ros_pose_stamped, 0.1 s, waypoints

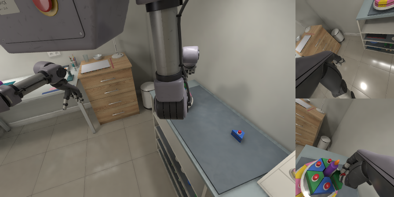R 436 -285 185, 6 -1 -100, 100 4 6, 5, tips 15 37 124, 21 57 125, 5 57 125, -12 43 56, -28 40 50. L 167 304 173, -33 4 -94, -94 5 34, 96, tips 15 12 123, 26 -105 124, 5 -106 125, -16 -106 122, -40 -102 103. Base. Camera -325 -279 604, 78 24 -58, 22 -97 -11
right_pose: {position: {x: 0.4358, y: -0.2851, z: 0.1848}, orientation: {x: 0.694, y: 0.719, z: 0.019, w: 0.023}}
right_gripper: {position: 0.0051}
right_thumb: {thumb_x: 0.0151, thumb_y: 0.0368, thumb_z: 0.1241}
right_index: {index_x: 0.0213, index_y: 0.0568, index_z: 0.1253}
right_middle: {middle_x: 0.0050, middle_y: 0.0571, middle_z: 0.1251}
right_ring: {ring_x: -0.0118, ring_y: 0.0427, ring_z: 0.0557}
right_little: {little_x: -0.0278, little_y: 0.0402, little_z: 0.0503}
left_pose: {position: {x: 0.1669, y: 0.3043, z: 0.1731}, orientation: {x: 0.676, y: -0.716, z: -0.132, w: 0.109}}
left_gripper: {position: 0.0960}
left_thumb: {thumb_x: 0.0150, thumb_y: 0.0120, thumb_z: 0.1231}
left_index: {index_x: 0.0259, index_y: -0.1054, index_z: 0.1244}
left_middle: {middle_x: 0.0050, middle_y: -0.1062, middle_z: 0.1253}
left_ring: {ring_x: -0.0161, ring_y: -0.1063, ring_z: 0.1217}
left_little: {little_x: -0.0397, little_y: -0.1020, little_z: 0.1032}
base: {forward: 0.0000, left: 0.0000, turn_left: 0.000}

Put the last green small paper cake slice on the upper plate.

right_pose: {position: {x: 0.4341, y: -0.2790, z: 0.1674}, orientation: {x: 0.694, y: 0.719, z: 0.019, w: 0.023}}
right_gripper: {position: 0.0000}
right_thumb: {thumb_x: 0.0161, thumb_y: 0.0459, thumb_z: 0.1213}
right_index: {index_x: 0.0203, index_y: 0.0513, index_z: 0.1233}
right_middle: {middle_x: 0.0050, middle_y: 0.0524, middle_z: 0.1232}
right_ring: {ring_x: -0.0116, ring_y: 0.0423, ring_z: 0.0560}
right_little: {little_x: -0.0276, little_y: 0.0403, little_z: 0.0502}
left_pose: {position: {x: 0.1671, y: 0.3046, z: 0.1733}, orientation: {x: 0.677, y: -0.718, z: -0.128, w: 0.105}}
base: {forward: 0.0002, left: 0.0002, turn_left: 0.000}
